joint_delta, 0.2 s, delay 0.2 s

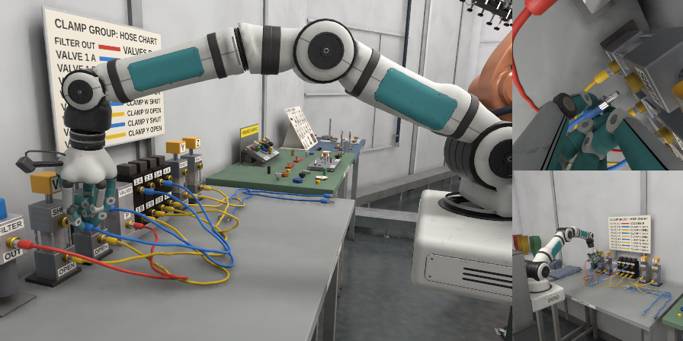R joints -25 55 50 -5 67 110, 752 297 135, 17 -2 -99, 11 -99 3, 13, tips 0 -13 148, -20 6 93, 8 12 149, -9 13 149, 12 4 124. Torso joints 670. Base. Camera 159 806 393, 40 -89 -22, -91 -41 1

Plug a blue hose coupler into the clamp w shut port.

R501529448503539519487t500505498i500500500m499497499r500497499l500500500
